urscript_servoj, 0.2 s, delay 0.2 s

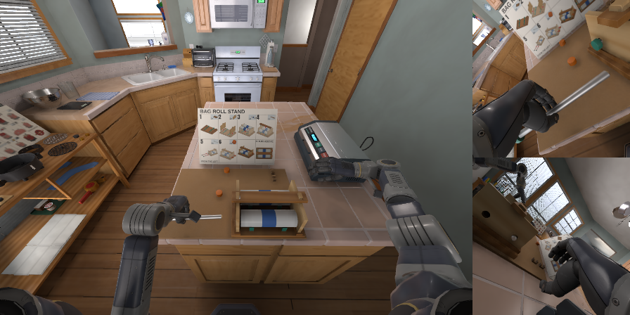R joints 45 68 -53 17 122 -101 -117, 579 -348 1017, 29 57 -77, 8 79 61, 52, tips 15 13 124, 21 80 125, 4 80 125, -13 81 122, -27 83 110. L joints 57 4 -59 127 2 -92 4, 408 191 982, 0 0 -100, -100 0 0, 11, tips 15 -33 124, 21 -59 126, 4 -59 125, -12 -58 121, -28 -56 109. Torso joints 664. Base. Head 0 41. Camera 118 -1 1533, 75 0 -66, 0 -100 0
servoj([0.7867, 1.1825, -0.9213, 0.2890, 2.1219, -1.7673, -2.0345]) # right
rq_move(117) # right
set_thumb([0.015, 0.013, 0.124]) # right
set_index([0.021, 0.080, 0.125]) # right
set_middle([0.004, 0.080, 0.125]) # right
set_ring([-0.013, 0.081, 0.122]) # right
set_little([-0.027, 0.083, 0.110]) # right
servoj([0.9907, 0.0755, -1.0330, 2.2173, 0.0296, -1.6069, 0.0719]) # left
rq_move(226) # left
set_thumb([0.015, -0.033, 0.124]) # left
set_index([0.021, -0.059, 0.126]) # left
set_middle([0.004, -0.059, 0.125]) # left
set_ring([-0.012, -0.058, 0.121]) # left
set_little([-0.028, -0.056, 0.109]) # left
set_torso([0.664])
set_base([0.000, 0.000, 0.0000])
set_head([0.0009, 0.7214])

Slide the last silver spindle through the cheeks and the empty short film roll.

set_thumb([0.015, 0.014, 0.124]) # right
servoj([0.8777, 0.1092, -1.0961, 2.2031, -0.0407, -1.6195, 0.1912]) # left
rq_move(255) # left
set_thumb([0.014, -0.049, 0.118]) # left
set_index([0.020, -0.049, 0.122]) # left
set_middle([0.004, -0.056, 0.123]) # left
set_ring([-0.013, -0.056, 0.121]) # left
set_little([-0.027, -0.057, 0.109]) # left
set_base([0.000, 0.000, 0.0001])
set_head([0.0006, 0.7200])
